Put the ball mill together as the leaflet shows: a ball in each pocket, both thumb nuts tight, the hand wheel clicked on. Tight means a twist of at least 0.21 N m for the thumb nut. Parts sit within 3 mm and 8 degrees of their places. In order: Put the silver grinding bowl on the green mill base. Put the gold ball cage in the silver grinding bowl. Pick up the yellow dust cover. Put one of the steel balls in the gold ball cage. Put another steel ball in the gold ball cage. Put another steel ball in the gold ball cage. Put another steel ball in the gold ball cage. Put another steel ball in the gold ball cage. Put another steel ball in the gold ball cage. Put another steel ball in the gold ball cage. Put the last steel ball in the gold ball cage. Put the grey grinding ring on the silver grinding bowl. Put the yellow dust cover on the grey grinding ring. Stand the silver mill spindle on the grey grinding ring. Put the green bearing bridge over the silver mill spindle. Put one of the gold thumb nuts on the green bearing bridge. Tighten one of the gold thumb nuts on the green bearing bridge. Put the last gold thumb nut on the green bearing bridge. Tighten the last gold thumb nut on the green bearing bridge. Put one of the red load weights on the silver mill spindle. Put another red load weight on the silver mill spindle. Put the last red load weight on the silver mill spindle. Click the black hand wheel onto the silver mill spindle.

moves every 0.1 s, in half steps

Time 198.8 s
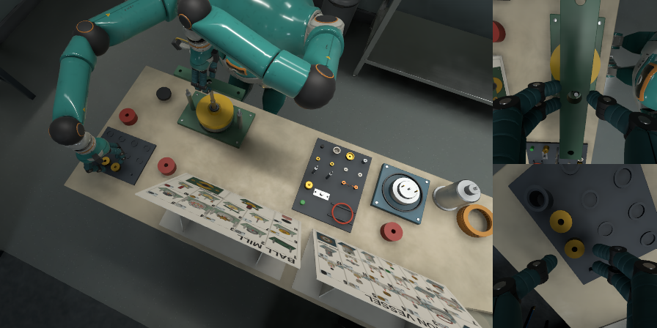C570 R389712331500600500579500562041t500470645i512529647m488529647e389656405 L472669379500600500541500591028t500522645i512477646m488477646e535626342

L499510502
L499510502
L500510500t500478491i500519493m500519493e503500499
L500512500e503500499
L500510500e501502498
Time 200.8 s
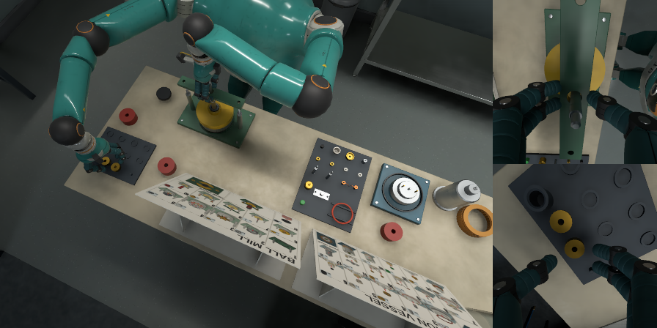C570 R389712331500600500579500562041t500470645i512529647m488529647e389656405 L472682379500600500541500591028t500522645i512477646m488477646e535632340

L500508500
L500510500
L500510500
L500510500
L500510500
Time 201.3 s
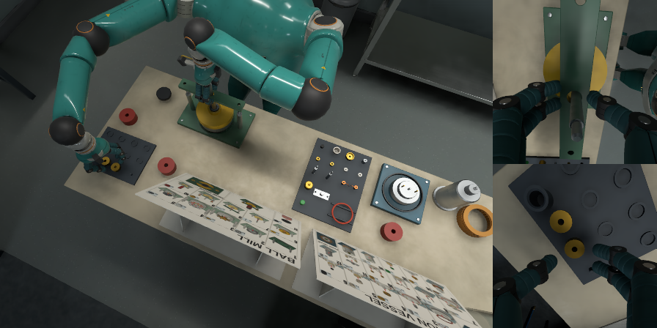C570 R389712331500600500579500562041t500470645i512529647m488529647e389656405 L472685379500600500541500591028t500522645i512477646m488477646e535633339

L500510500
L500510500
L500510500
L500510500
L500510500
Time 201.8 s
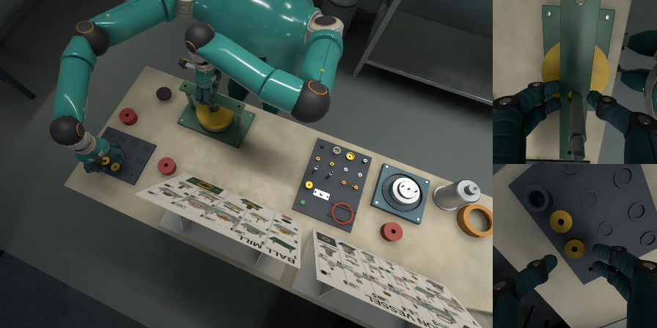C570 R389712331500600500579500562041t500470645i512529647m488529647e389656405 L472688379500600500541500591028t500522645i512477646m488477646e535635339

L500508500
L499504502
hold
hold
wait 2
L500502500
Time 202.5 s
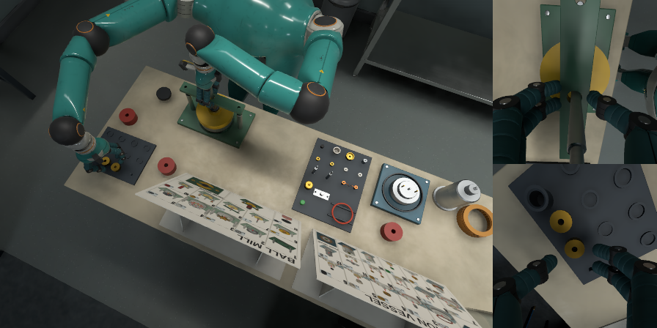C570 R389712331500600500579500562041t500470645i512529647m488529647e389656405 L472689379500600500541500591028t500522645i512477646m488477646e534636339

L502504501
L502506501
L502504501
L500504500
L500504500
